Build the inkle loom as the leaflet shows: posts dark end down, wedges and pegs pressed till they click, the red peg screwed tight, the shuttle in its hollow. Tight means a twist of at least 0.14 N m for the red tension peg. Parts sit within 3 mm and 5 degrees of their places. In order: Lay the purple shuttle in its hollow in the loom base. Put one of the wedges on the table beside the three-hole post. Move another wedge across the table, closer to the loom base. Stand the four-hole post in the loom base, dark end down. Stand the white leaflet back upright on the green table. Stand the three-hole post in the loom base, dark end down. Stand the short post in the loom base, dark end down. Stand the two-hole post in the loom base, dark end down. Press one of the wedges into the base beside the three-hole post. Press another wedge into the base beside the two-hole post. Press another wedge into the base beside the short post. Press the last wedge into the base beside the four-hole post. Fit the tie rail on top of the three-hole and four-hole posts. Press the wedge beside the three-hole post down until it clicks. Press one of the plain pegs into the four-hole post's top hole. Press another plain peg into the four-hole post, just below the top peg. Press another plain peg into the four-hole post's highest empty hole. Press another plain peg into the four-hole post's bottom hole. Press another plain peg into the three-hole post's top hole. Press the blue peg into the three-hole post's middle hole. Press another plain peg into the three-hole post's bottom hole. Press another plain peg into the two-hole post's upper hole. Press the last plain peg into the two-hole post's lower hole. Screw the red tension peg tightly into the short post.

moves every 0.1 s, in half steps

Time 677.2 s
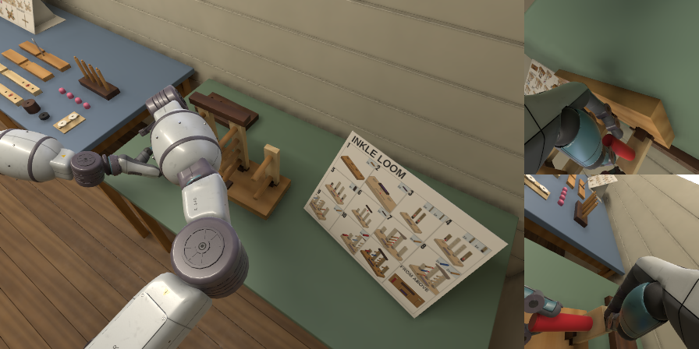C553 R428678440519594529453483587000t517553652i525563655m509556578e476626299 L414691420552499586426449544001t509459654i537432654m509444587e261641389

Lt495498499i504499500
Lt495499499i504497500
Lt499502500i502495500
Lt506506500i495492500
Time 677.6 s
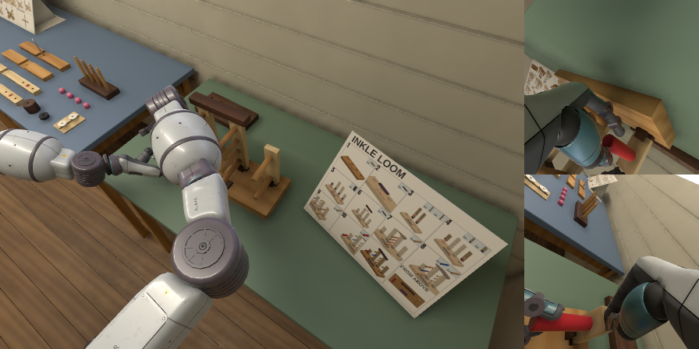C553 R428678440519594529453483587000t517553652i525564655m509556578e476626299 L415691420552499586426449544003t504460653i540429654m509444587e261641390

Lt513509500i488491500
Lt516508500i485493500
Lt512503500i489498500
Lt507495499i495505499
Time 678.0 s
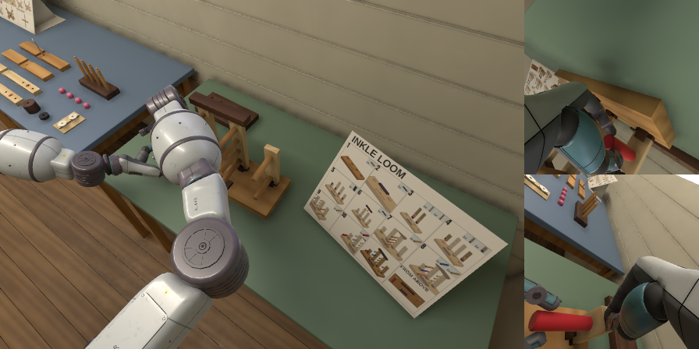C553 R428678440519594529453483587000t517553652i525564655m509556578e476626299 L415691420552500586426449544015t521467653i525421655m509444587e261641390

Lt503489498i499511498
Lt502487498i501512498
Lt499489498
Lt498489498i503511497
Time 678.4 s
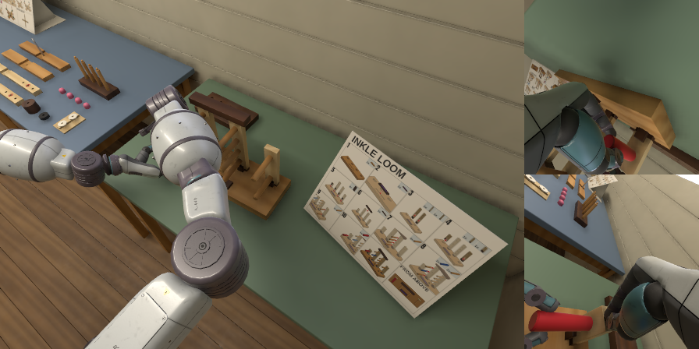C553 R428678440519594529453483587000t517553652i525564655m509556578e476626299 L415691420552500586426449544010t521464653i524425655m509444587e261641389

Lt497488498i504511497
Lt496487497i505511496
Lt495486498i505512497
Lt496485498i505513497
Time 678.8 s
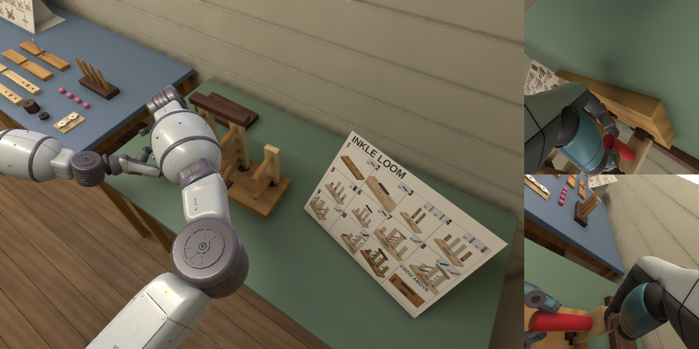C553 R428678440519594529453483587000t517553652i525564655m509556578e476626299 L415691420552500586426449544007t514463654i531427655m509444587e261641389

Lt498485498i504513497
Lt500485498i502513497
Lt502486498
Lt496497500i503500500
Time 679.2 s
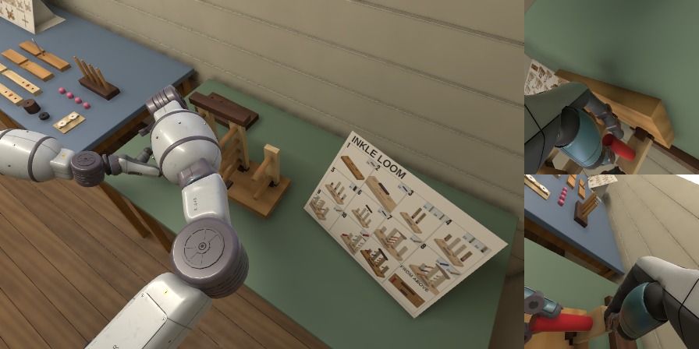C553 R428678440519594529453483587000t517553652i525563655m509556578e476626299 L414691420552499586426449544000t508458654i537433655m509444587e261641389

Lt495500500i505497500
Lt497501500i504495500
Lt503505499i498493500
Lt510508499i490491500
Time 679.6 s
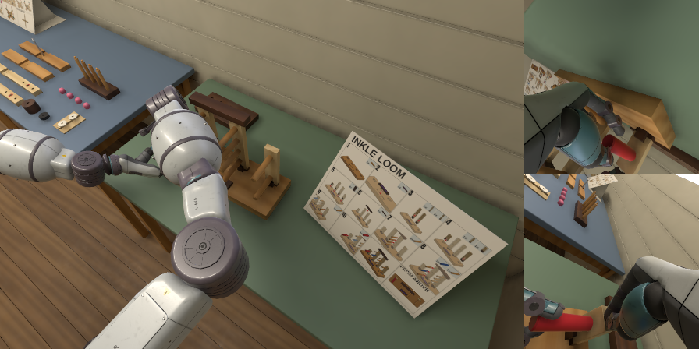C553 R428678440519594529453483587000t517553652i525564655m509556578e476626299 L415691420552499586426449544005t506461653i539427654m509444587e261641390

Lt515508500i485492500
Lt514505500i487496500
Lt509498499i492502499
Lt505492498i498509498
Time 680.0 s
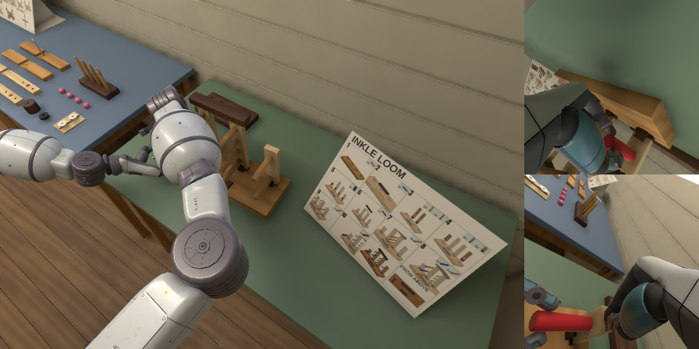C553 R428678440519594529453483587000t517553652i525564655m509556578e476626299 L415691420552499586426449544014t521467653i525421654m509444587e261641390

Lt502488498i500512498
Lt499489498i501511498
Lt498489498i502511497
Lt498488498i504510497
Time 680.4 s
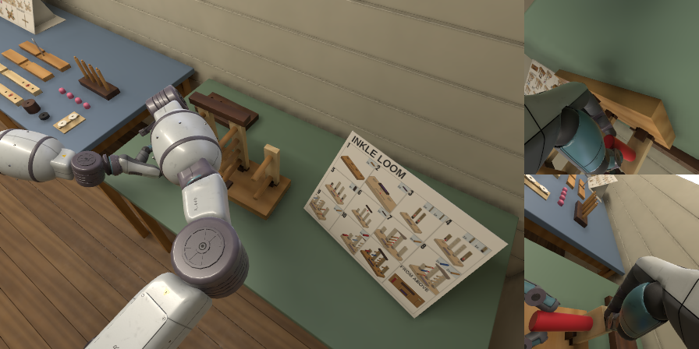C553 R428678440519594529453483587000t517553652i525564655m509556578e476626299 L415691420552500586426449544010t521465653i524425654m509444587e261641389

Lt497488498i505511497
Lt496486498i505511497
Lt496486498i505512497
Lt497485498i504513497
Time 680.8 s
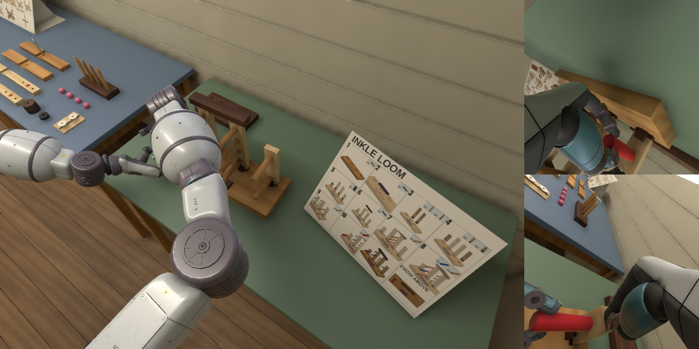C553 R428678440519594529453483587000t517553652i525564655m509556578e476626299 L414691420552499586426449544006t513462654i532428655m509444587e261641389

Lt498485498i503513497
Lt500485498i501512497
Lt496495500i503502500
Lt495498499i504498500
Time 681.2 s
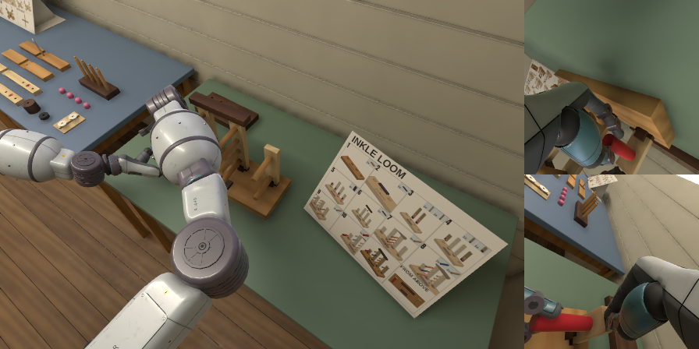C553 R428678440519594529453483587000t517553652i525563655m509556578e476626299 L414691420552499586426449544000t507459654i538432654m509444587e261641389

Lt496500499i504496500
Lt500503499i500494500
Lt508507500i494492500
Lt514509500i487491500
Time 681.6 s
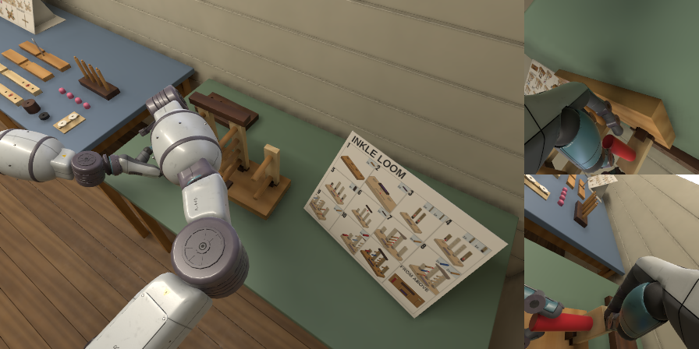C553 R428678440519594529453483587000t517553652i525564655m509556578e476626299 L415691420552499586426449544008t509463653i537425654m509444587e261641390

Lt516507500i486493500
Lt511501500i490499500
Lt506494499i496507499
Lt502488498i499512498
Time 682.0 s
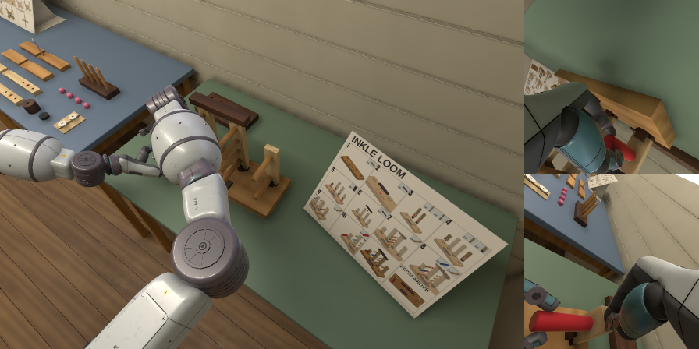C553 R428678440519594529453483587000t517553652i525564655m509556578e476626299 L415691420552499586426449544011t522465653i525423654m509444587e261641390

Lt499488498i501512498
Li502511497
Lt498489498i503511497
Lt497488498i504511497
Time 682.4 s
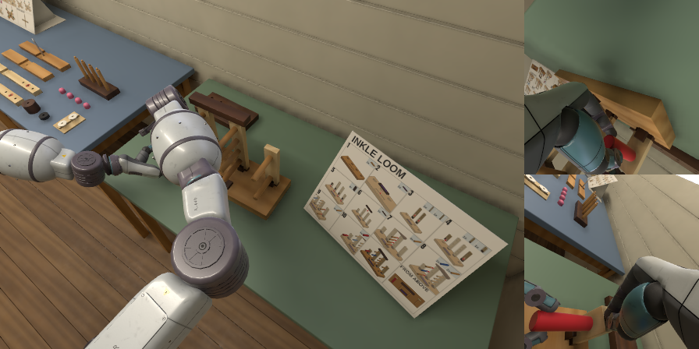C553 R428678440519594529453483587000t517553652i525564655m509556578e476626299 L415691420552500586426449544009t520464653i526425655m509444587e261641389

Lt496487498i505511497
Lt496486498i505512497
L505506507t496485498i504513497
Lt497485498i503513497
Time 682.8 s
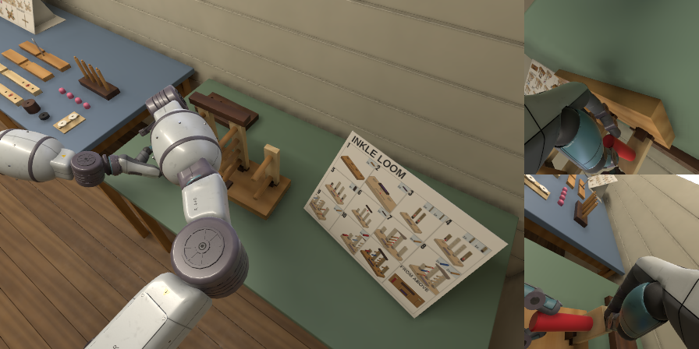C553 R428678440519594529453483587000t517553652i525564655m509556578e476626299 L414691420552500586426449544006t514462654i532428655m509444587e261641389

Lt499484498i502512497
Lt496494499i504503500
Lt496497499i504499500
Lt495499499i505497500
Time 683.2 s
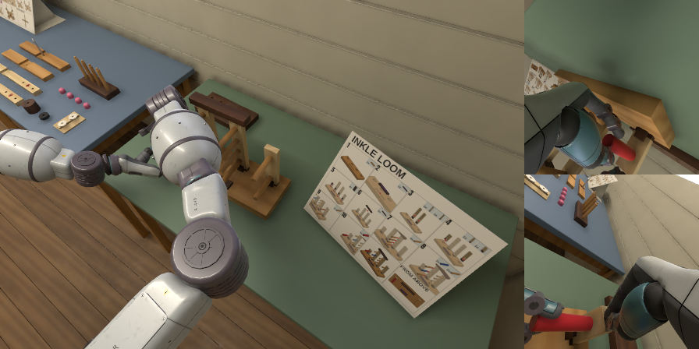C553 R428678440519594529453483587000t517553652i525563655m509556578e476626299 L415691420552499586426449544001t507459654i538432655m509444587e261641390

Lt498501500i502496500
Lt504505500i496493500
Lt512508500i489491500
Lt516508500i485492500
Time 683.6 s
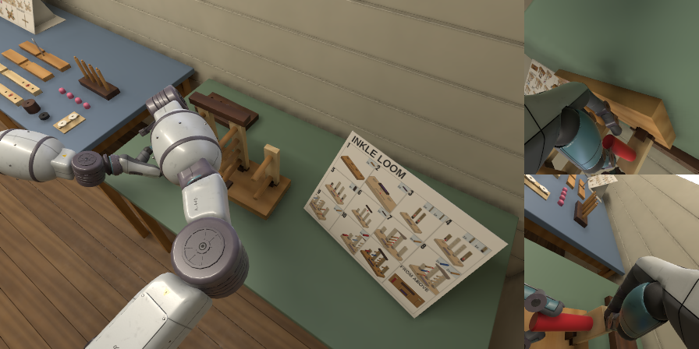C553 R428678440519594529453483587000t517553652i525564655m509556578e476626299 L415691420552499586426449544008t509463654i536425655m509444587e261641390

Lt513504500i488497500
Lt508497499i494504499
Lt504490498i499510498
Lt502487498i500512498
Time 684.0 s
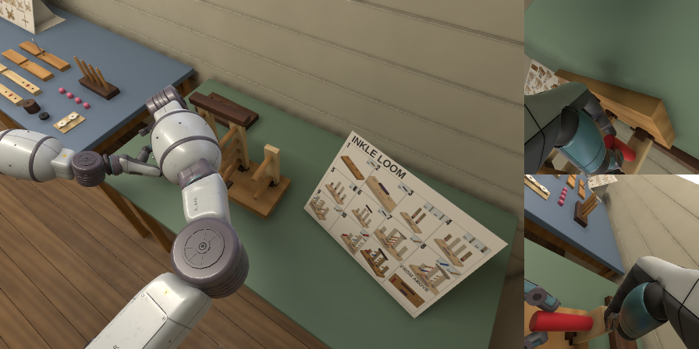C553 R428678440519594529453483587000t517553652i525564655m509556578e476626299 L415691420552499586426449544010t522465653i525424654m509444587e261641390

Lt499488498i501511498
Lt498489498i502510497
Lt497488498i504510497
Lt496487497i505511496
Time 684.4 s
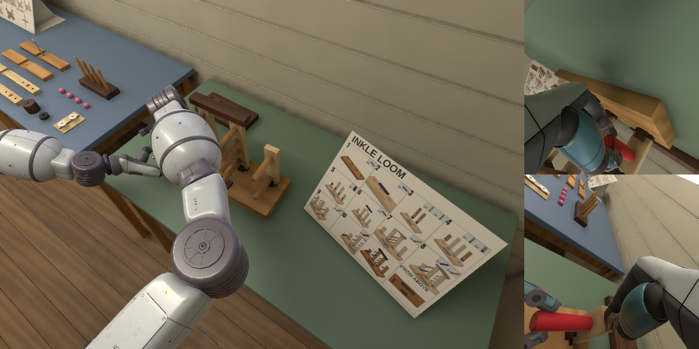C553 R428678440519594529453483587000t517553652i525564655m509556578e476626299 L415691420552500586426449544009t519464654i526425655m509444587e261641390

Lt496486498i505512497
Lt496485498i505512497
Lt498485498i504513497
Lt499484498i502513497
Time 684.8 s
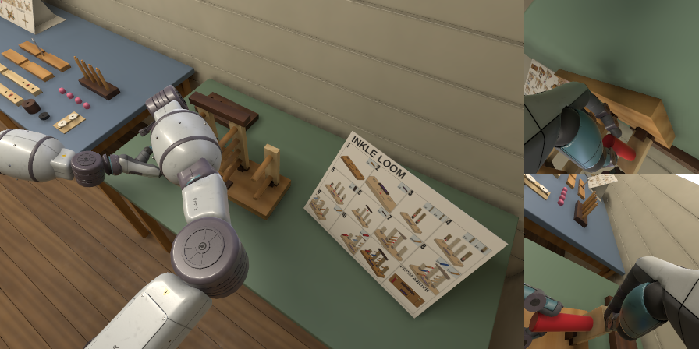C553 R428678440519594529453483587000t517553652i525563655m509556578e476626299 L415691420552499586426449544004t511461654i535430655m509444587e261641390

Li500512497
Lt496496499i503501500
Lt496499499i505498500
Lt496501500i504496500
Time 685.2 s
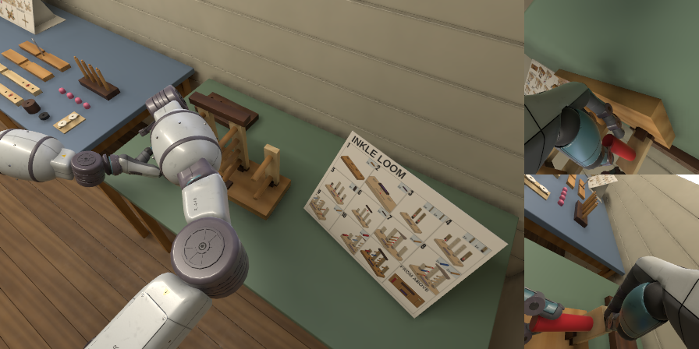C553 R428678440519594529453483587000t517553652i525563655m509556578e476626299 L415691420552499586426449544001t506459653i539432654m509444587e261641390

Lt501504500i499493500
Lt509507500i492491500
Lt515508500i486491500
Lt515506500i486494500
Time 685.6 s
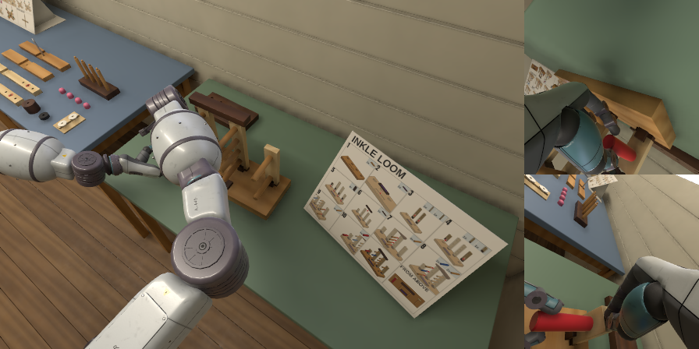C553 R428678440519594529453483587000t517553652i525564655m509556578e476626299 L415691420552499586426449544013t515466654i530421655m509444587e261641390

Lt510500499i491501499
Lt505493499i497508499
Lt502488498i500513498
Lt499488498i501512498
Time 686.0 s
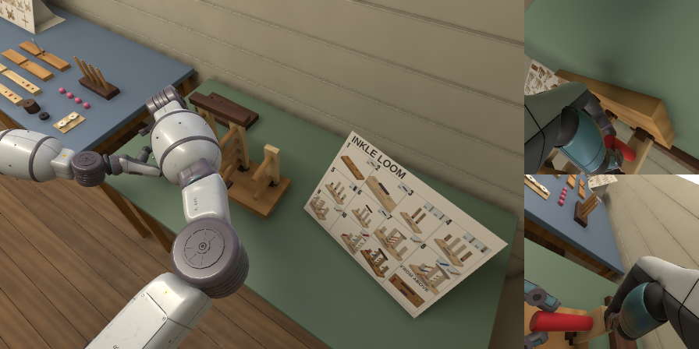C553 R428678440519594529453483587000t517553652i525564655m509556578e476626299 L415691420552499586426449544010t521465653i524425654m509444587e261641390

Li502510498
Lt498488498i503510497
Lt497487498i505511497
L503506507t496486498i505511497
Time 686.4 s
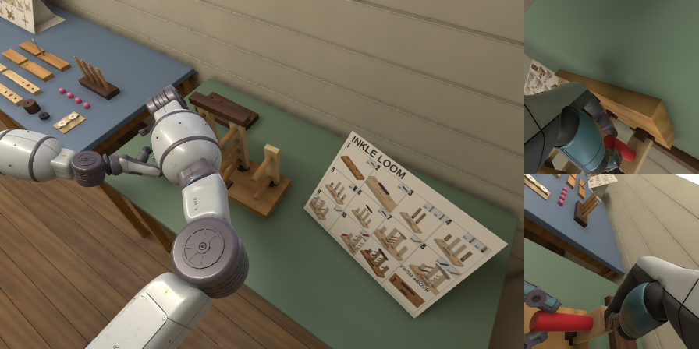C553 R428678440519594529453483587000t517553652i525564655m509556578e476626299 L415691420552500586426449544009t519465654i526425655m509444587e261641390

Lt496485498i505512497
Lt497485498i504512497
Lt498484498i503513497
hold
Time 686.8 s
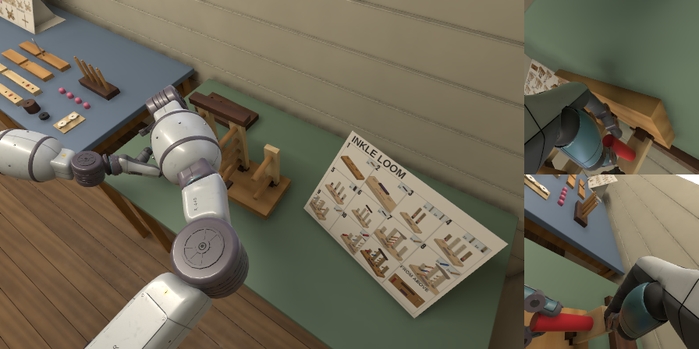C553 R428678440519594529453483587000t517553652i525563655m509556578e476626299 L415691420552499586426449544002t509460654i535431655m509444587e261641389

Lt497495499i504502500
Lt496498499i504499500
Lt495500499i505497500
Lt499502500i502495500
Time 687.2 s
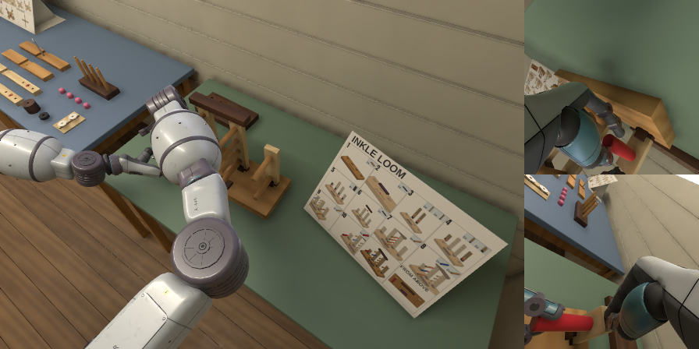C553 R428678440519594529453483587000t517553652i525564655m509556578e476626299 L415691420552499586426449544001t505459653i540431655m509444587e261641390

Lt506506500i495492500
Lt513508500i488491500
Lt516507500i485493500
Lt512503499i489498499
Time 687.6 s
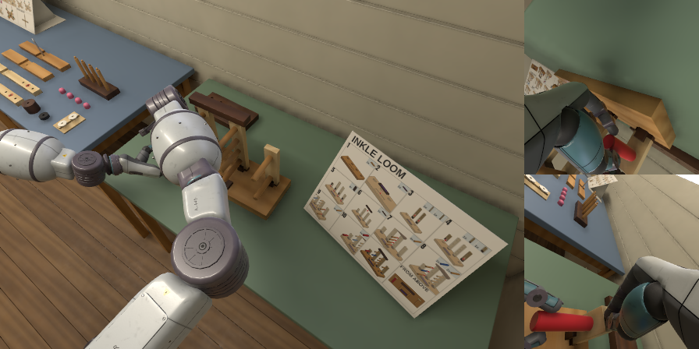C553 R428678440519594529453483587000t517553652i525564655m509556578e476626299 L415691420552499586426449544014t518467653i528421655m509444587e261641390

Lt507496499i495505499
Lt503489498i499511498
Lt502487498i501512498
Lt499489498i501511498
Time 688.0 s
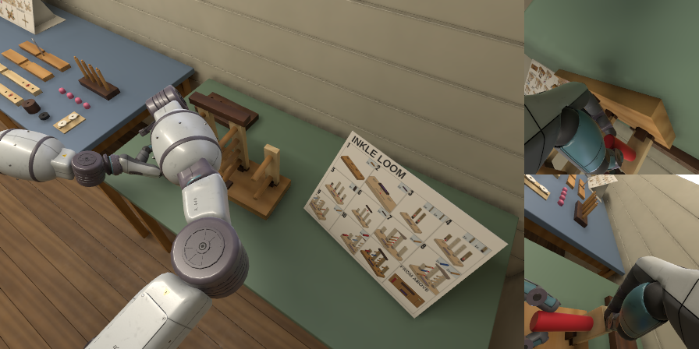C553 R428678440519594529453483587000t517553652i525564655m509556578e476626299 L415691420552500586426449544010t522464653i524425654m509444587e261641390

Lt498489498i503510497
Lt497488498i504511497
Lt496487498i505511497
Lt496486498i505511497
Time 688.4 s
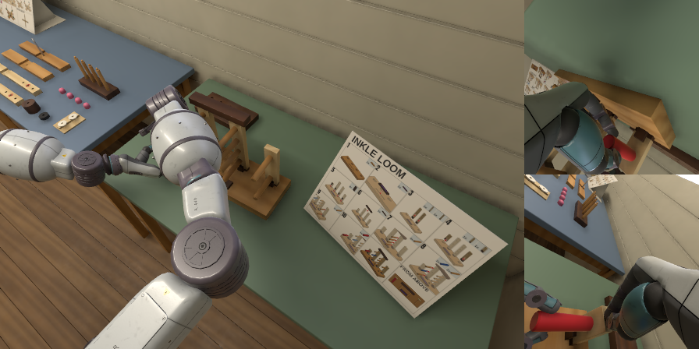C553 R428678440519594529453483587000t517553652i525564655m509556578e476626299 L415691420552500586426449544009t518464654i528426655m509444587e261641390

Lt496485498i504512497
Lt497485498i503513497
Lt499485498i502512497
Lt501485498i500512497
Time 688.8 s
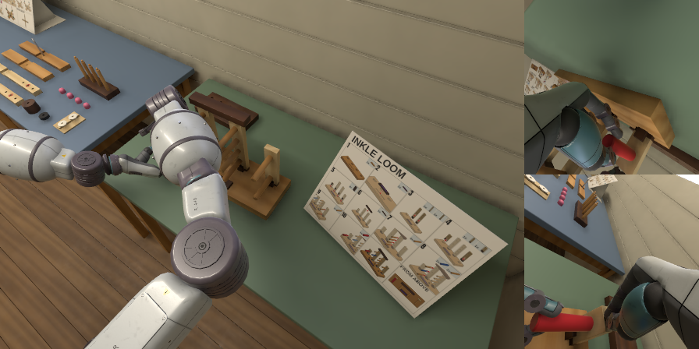C553 R428678440519594529453483587000t517553652i525563655m509556578e476626299 L415691420552499586426449544002t509460654i536432654m509444587e261641390

Lt496496499i504500500
Lt495499499i505497500
Lt497501499i504495500
Lt503505500i498493500
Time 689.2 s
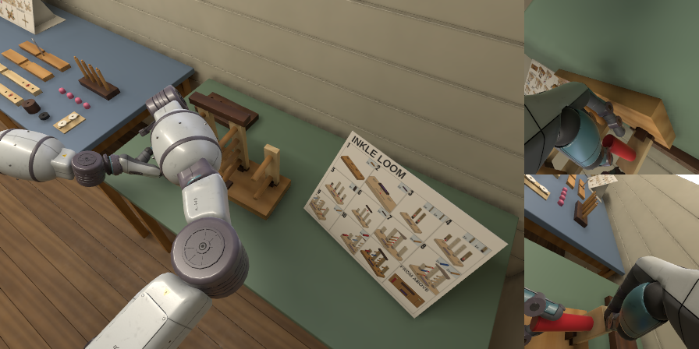C553 R428678440519594529453483587000t517553652i525564655m509556578e476626299 L415691420552499586426449544003t504460653i541429654m509444587e261641390

Lt510508500i490491500
Lt515508500i485492500
Lt514504500i487496500
Lt509498499i493502499
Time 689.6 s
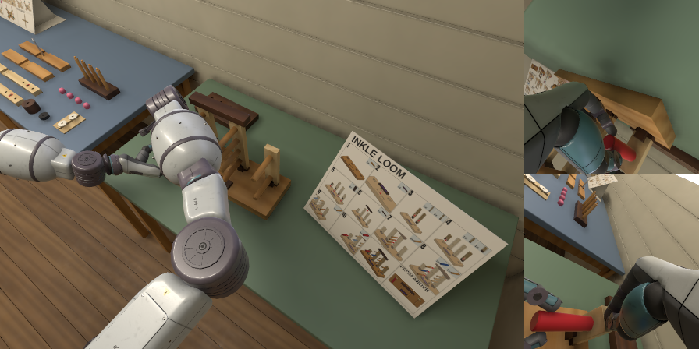C553 R428678440519594529453483587000t517553652i525564655m509556578e476626299 L415691420552499586426449544014t520467653i526421654m509444587e261641390

Lt505491499i498509499
Lt502488498i500512498
Lt499489498i501511498
Lt498489498i502510497
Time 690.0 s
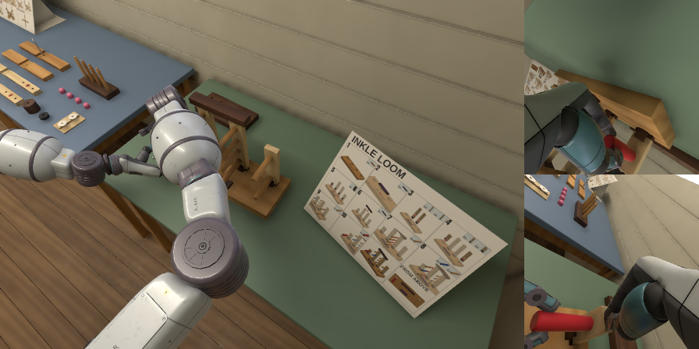C553 R428678440519594529453483587000t517553652i525564655m509556578e476626299 L415691420552500586426449544010t521465653i524425655m509444587e261641390

Lt498488498i504510497
Lt497488498i505511497
Lt496487498i505511497
Lt496486498i505512497
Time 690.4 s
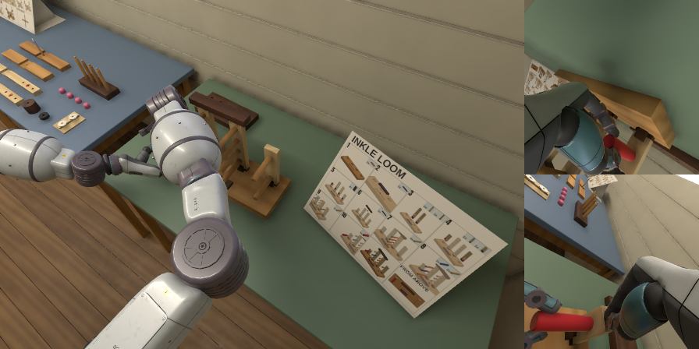C553 R428678440519594529453483587000t517553652i525564655m509556578e476626299 L415691420552500586426449544008t516463654i531427655m509444587e261641390

Lt496485498i503512497
Lt498484498i502512497
Li500512497
Lt496495499i504502500
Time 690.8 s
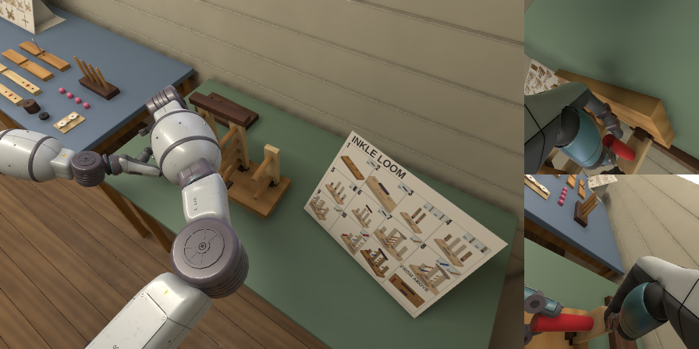C553 R428678440519594529453483587000t517553652i525563655m509556578e476626299 L415691420552499586426449544001t509460654i537432654m509444587e261641390

Lt495498499i505499500
Lt495499499i504497500
Lt499502499i500494500
Lt507507500i493491500
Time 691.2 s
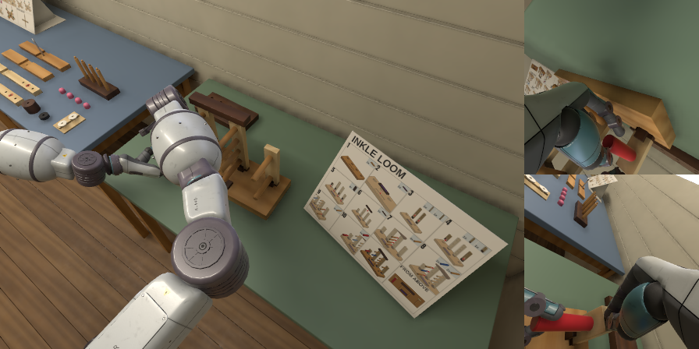C553 R428678440519594529453483587000t517553652i525564655m509556578e476626299 L415691420552499586426449544002t504459653i541429654m509444587e261641390

L503506507t514509500i487491500
Lt516507500i486493500
Lt511501500i490499500
Lt506494499i496506499
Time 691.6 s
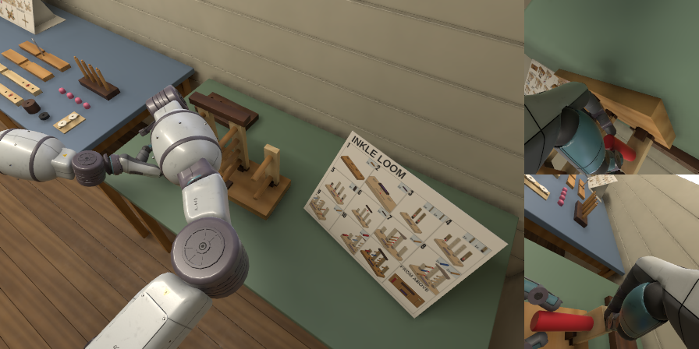C553 R428678440519594529453483587000t517553652i525564655m509556578e476626299 L415691420552499586426449544015t520467653i525420654m509444587e261641390

Lt503488498i500512498
Lt499488498i501512498
hold
Lt498489498i503511497
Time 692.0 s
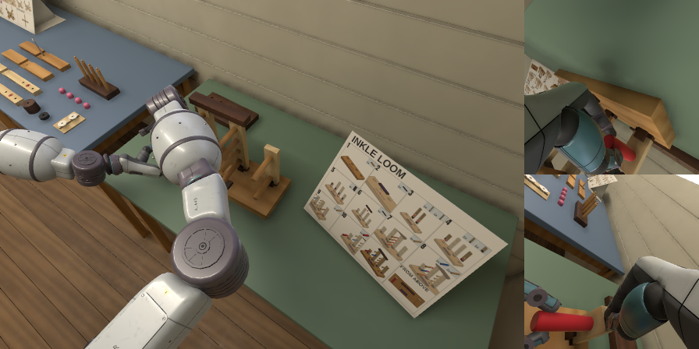C553 R428678440519594529453483587000t517553652i525564655m509556578e476626299 L415691420552500586426449544010t521464653i524425655m509444587e261641390

L502506506t497488498i504511497
Lt496487498i505512497
Lt496486498i505512497
Lt497485498i505513497
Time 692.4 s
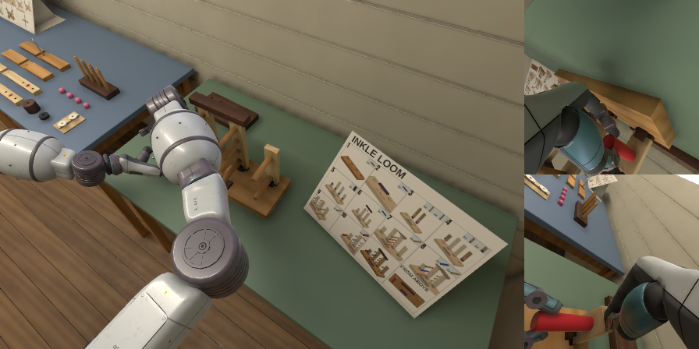C553 R428678440519594529453483587000t517553652i525563655m509556578e476626299 L415691420552500586426449544007t514463654i531427655m509444587e261641390

Lt498484498i503513497
Li502513497
Lt496495499i503503499
Lt496498499i504500499
